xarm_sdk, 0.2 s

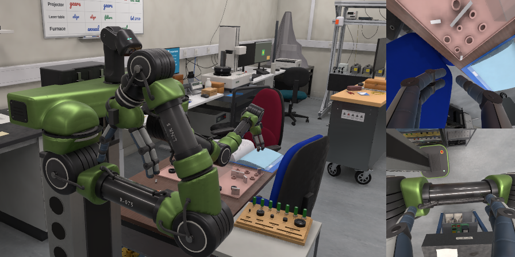R 252 -228 1261, 0 0 -100, 100 0 0, 126, tips 0 -75 146, 12 74 147, -12 74 147. L 196 955 924, 22 20 -95, -61 79 2, 18, tips 0 18 145, 12 -17 146, -12 -17 147. Base. Camera 745 -840 1586, -45 84 -29, 88 48 3
right.set_servo_cartesian([251.6, -228.1, 1261.3, -179.9, 0.1, 90.0])
right.set_gripper_position(850)
right.move_thumb(0.0, -74.8, 145.6)
right.move_index(11.5, 73.6, 146.7)
right.move_middle(-11.5, 73.6, 146.7)
left.set_servo_cartesian([196.4, 955.2, 924.3, 178.6, 17.3, -142.6])
left.set_gripper_position(124)
left.move_thumb(0.0, 18.3, 145.3)
left.move_index(11.5, -17.1, 146.1)
left.move_middle(-11.5, -17.2, 146.8)
base.move(0.0, 0.0, 0.0)

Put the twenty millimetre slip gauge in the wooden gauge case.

right.set_servo_cartesian([251.5, -228.1, 1261.4, -179.9, 0.0, 90.0])
left.set_servo_cartesian([192.8, 1000.3, 878.7, 178.2, 19.6, -140.5])
left.set_gripper_position(125)
left.move_thumb(0.0, 17.6, 144.7)
left.move_index(11.5, -17.1, 146.2)
left.move_middle(-11.5, -17.1, 146.0)
base.move(0.1, 0.0, 0.0)
